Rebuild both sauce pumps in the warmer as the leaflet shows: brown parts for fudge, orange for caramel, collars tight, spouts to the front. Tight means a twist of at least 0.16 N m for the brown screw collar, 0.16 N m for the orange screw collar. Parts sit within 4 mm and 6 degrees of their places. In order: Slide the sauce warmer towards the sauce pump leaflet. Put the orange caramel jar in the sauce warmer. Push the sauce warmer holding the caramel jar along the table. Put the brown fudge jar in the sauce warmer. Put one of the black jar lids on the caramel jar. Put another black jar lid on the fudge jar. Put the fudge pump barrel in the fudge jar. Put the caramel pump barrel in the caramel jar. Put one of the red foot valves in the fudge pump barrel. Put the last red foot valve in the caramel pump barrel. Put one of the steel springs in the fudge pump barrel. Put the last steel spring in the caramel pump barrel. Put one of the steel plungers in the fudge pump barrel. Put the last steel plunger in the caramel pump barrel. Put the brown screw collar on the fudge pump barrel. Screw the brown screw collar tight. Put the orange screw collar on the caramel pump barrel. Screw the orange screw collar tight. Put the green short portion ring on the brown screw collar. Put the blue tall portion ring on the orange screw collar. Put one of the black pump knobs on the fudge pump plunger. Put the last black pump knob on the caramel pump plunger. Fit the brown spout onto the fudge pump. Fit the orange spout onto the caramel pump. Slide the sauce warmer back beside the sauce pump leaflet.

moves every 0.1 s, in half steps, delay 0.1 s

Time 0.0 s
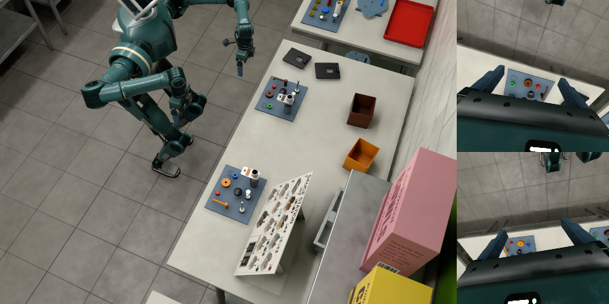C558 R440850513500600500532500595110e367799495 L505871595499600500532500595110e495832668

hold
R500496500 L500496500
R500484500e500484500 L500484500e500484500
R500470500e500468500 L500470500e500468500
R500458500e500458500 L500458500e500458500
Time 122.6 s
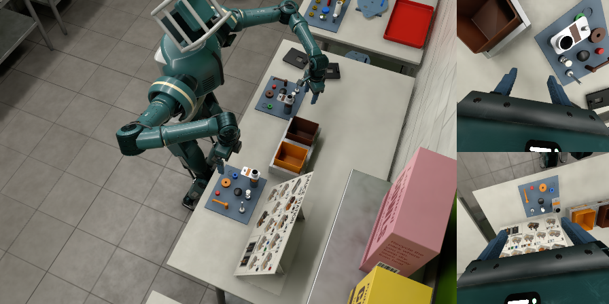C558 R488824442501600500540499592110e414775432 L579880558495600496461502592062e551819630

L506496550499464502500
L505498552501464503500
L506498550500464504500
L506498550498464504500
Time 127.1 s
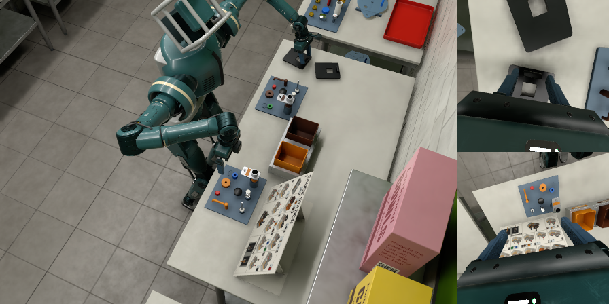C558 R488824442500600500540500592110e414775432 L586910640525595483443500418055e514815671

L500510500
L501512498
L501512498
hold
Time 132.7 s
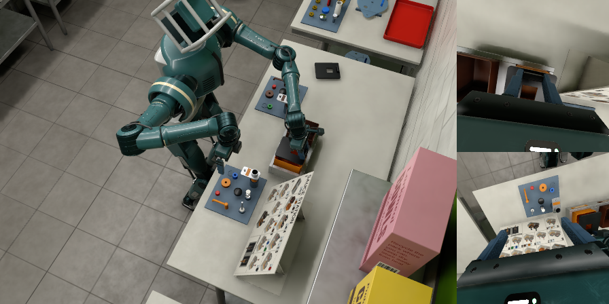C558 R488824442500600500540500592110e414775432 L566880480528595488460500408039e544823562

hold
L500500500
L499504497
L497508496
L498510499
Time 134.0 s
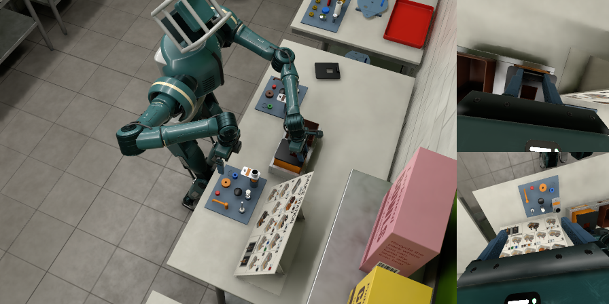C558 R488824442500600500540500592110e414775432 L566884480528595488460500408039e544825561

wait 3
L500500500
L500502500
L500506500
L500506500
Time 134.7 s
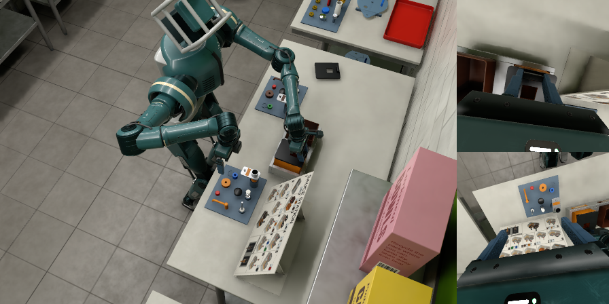C558 R488824442500600500540500592110e414775432 L566884480528595488460500408039e544825561

L500506500
L500506500
L499506502
L499506502
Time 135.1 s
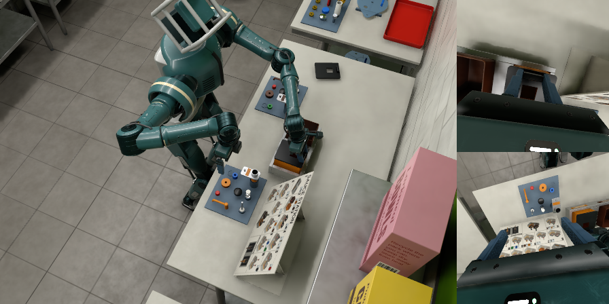C558 R488824442501600500540500592110e414775432 L566885480528595488460500408039e544826561

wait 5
L502506501
hold
L498504499
L498506499
L498506499499500502500
L499506502
L496504503
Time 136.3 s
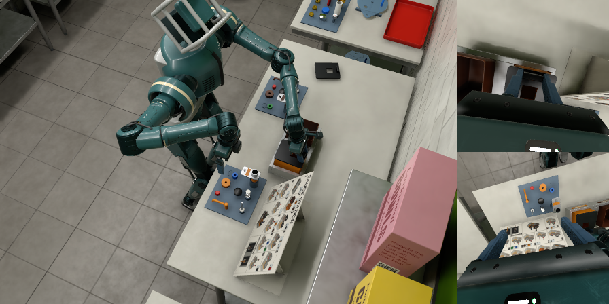C558 R488824442501600500540499592110e414775432 L566885480528595488460500408039e543826560

L498506504
L501506503
L503506504
L505506503
hold
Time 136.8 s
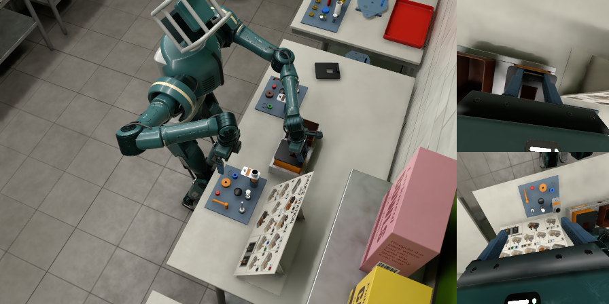C558 R488824442501600500540499592110e414775432 L566885480528595488460500408039e544826561

L506506501
L507506499
hold
L504506500
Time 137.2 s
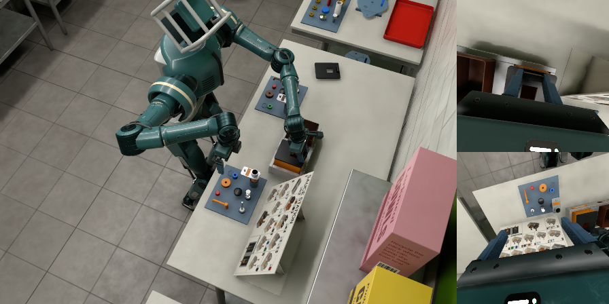C558 R488824442501600500540499592110e414775432 L566885480527595488461500408039e543826560

L504506497
L500506496
L499506497
L496504498
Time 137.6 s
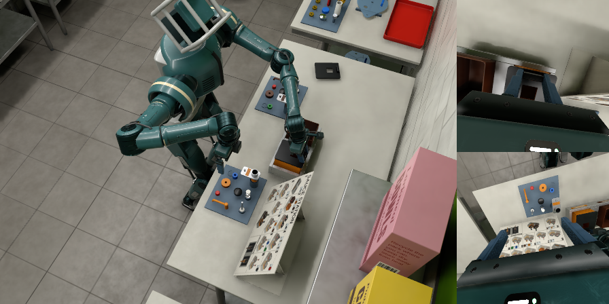C558 R488824442501600500540500592110e414775432 L567885480528595489460501408039e543826560

L495504497
hold
L492506498
hold
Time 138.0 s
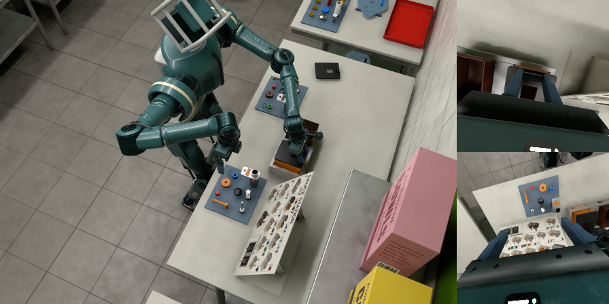C558 R488824442501600500540500592110e414775432 L566885479528595488460501408039e543826560

L495506502
L496506504
L497506505
L497506505
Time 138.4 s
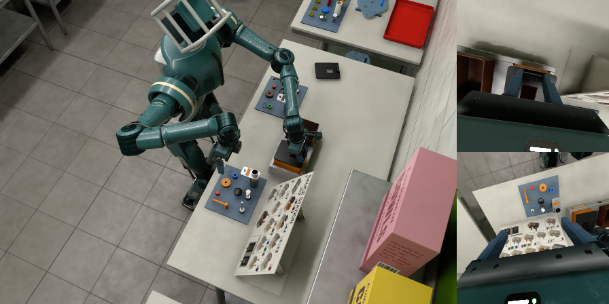C558 R488824442500600500540499592110e414775432 L566885480528595488460500408039e543826561

L499506506
L498506508
hold
L499506506
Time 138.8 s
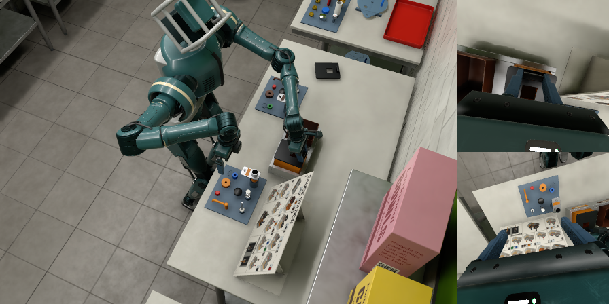C558 R488824442500600500540499592110e414775432 L566885480528595488461500408039e544826561

L502506505
L504506506
hold
L505506507
L508508506
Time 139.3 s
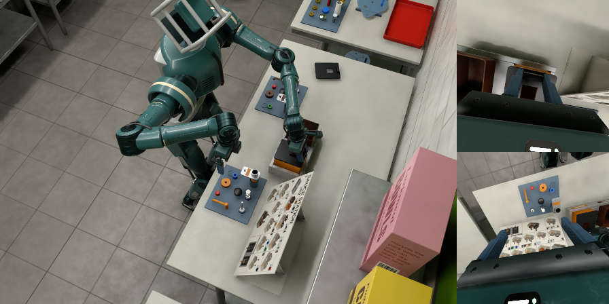C558 R488824442501600500540499592110e414775432 L566885480528595487461499408039e544826562

L512508504
L512506504
L513506502
L513506502
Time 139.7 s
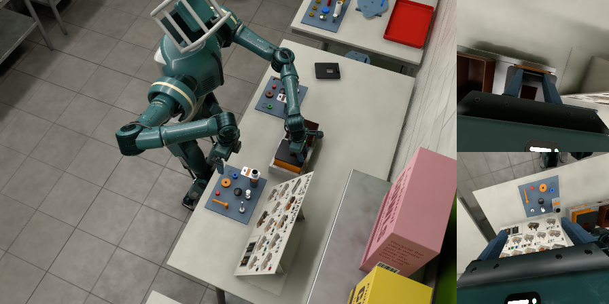C558 R488824442501600500540499592110e414775432 L566885480527596488461499408039e544826561

hold
L507506499
L504506500
L503506499
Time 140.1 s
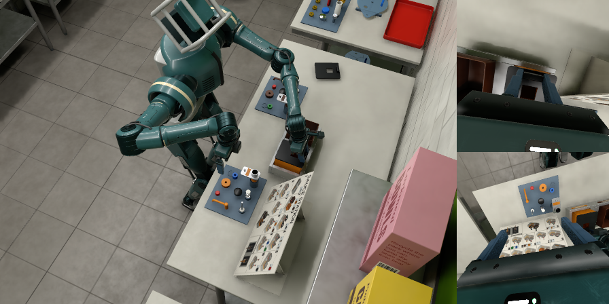C558 R488824442501600500540500592110e414775432 L567885480527596488461500408039e543826560

L502506496
L500506496
L503504499
L504504502497498501500
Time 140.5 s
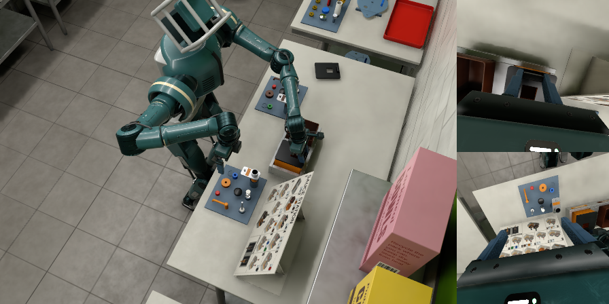C558 R488824442501600500540500592110e414775432 L567885479527596489461501408039e543826560

hold
L504506502498496499500
L502506501
L502506501499498502500
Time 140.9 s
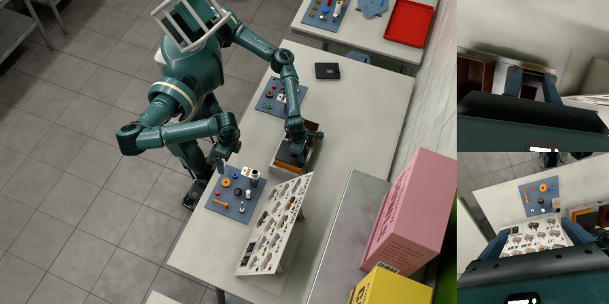C558 R488824442501600500540500592110e414775432 L567885479528595488461500408039e543826560

L499506497
L497506496
hold
L500506500497502501500
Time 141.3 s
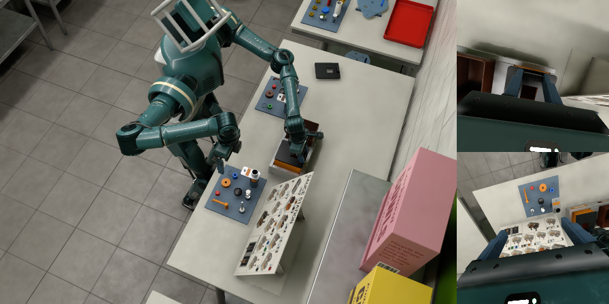C558 R488824442501600500540500592110e414775432 L566885479528595489462501408039e543826559

hold
L500506500499502502500
hold
hold
L498506499
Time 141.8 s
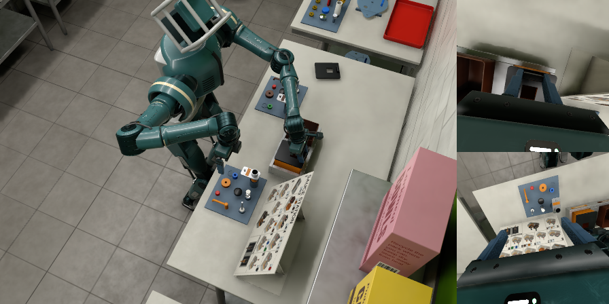C558 R488824442501600500540500592110e414775432 L566885479528595489460501408039e543826560

L495506497
L494506499
L491504500
L493506501
L495506502
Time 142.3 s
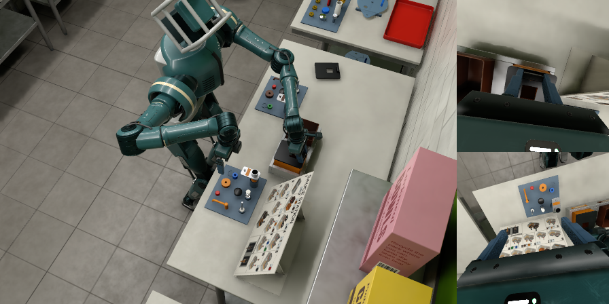C558 R488824442500600500540500592110e414775432 L565885479528595489460501408039e543826560

L495504502
L496506504
L495506506
L493506505499500502500
L492506507
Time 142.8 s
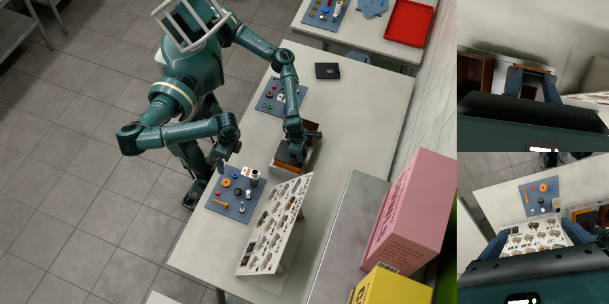C558 R488824442500600500540499592110e414775432 L565885480528595488461500408039e544826561

L495506506
L496506503501498503500
L499506502
L498506499
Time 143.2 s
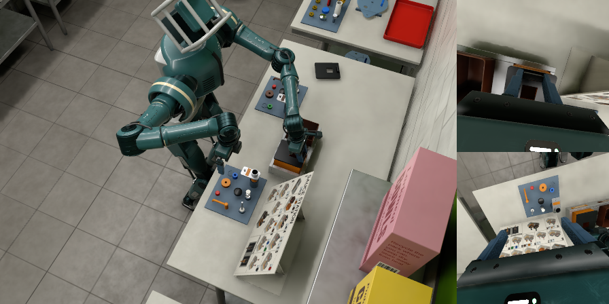C558 R488824442500600500540500592110e414775432 L566885480528595488461500408039e543826561

L501506498
L501506498499502502500
hold
hold
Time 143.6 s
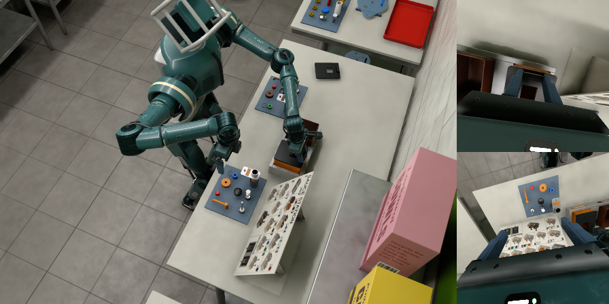C558 R488824442501600500540500592110e414775432 L566885480528595489461500408039e543826560

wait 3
L500506500499498502500
hold
L498504499499498502500
L499504502
